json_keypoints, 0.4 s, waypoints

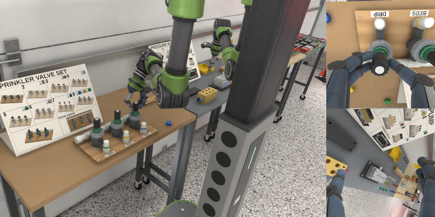R 388 -486 261, 53 -46 -71, 53 -47 71, 126, tips 0 -75 146, 12 74 147, -12 74 147. L 381 103 129, -1 0 -100, 11 99 0, 24, tips 0 21 145, 12 -21 146, -12 -20 146. Camera -433 893 792, 55 -67 -50, -73 -67 11
{"right": {"points": [324.3, -430.6, 345.9, 349.3, -451.9, 209.3, 427.4, -520.0, 312.3], "thumb": [0.0, -74.9, 145.6], "index": [11.5, 73.7, 146.7], "middle": [-11.5, 73.7, 146.7]}, "left": {"points": [381.9, 102.8, 249.3, 383.4, 124.7, 129.3, 378.5, 80.5, 129.4], "thumb": [0.0, 21.1, 145.3], "index": [11.5, -20.8, 146.4], "middle": [-11.5, -20.2, 146.4]}}

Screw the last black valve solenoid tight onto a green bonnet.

{"right": {"points": [324.5, -430.8, 345.9, 349.5, -451.9, 209.3, 427.6, -520.1, 312.2], "index": [11.5, 73.6, 146.8], "middle": [-11.5, 73.6, 146.8]}, "left": {"points": [382.1, 102.9, 248.8, 383.2, 115.8, 128.8, 378.9, 89.6, 128.8], "thumb": [0.0, 11.7, 142.3], "index": [11.5, -14.4, 144.3], "middle": [-11.5, -13.9, 144.4]}}
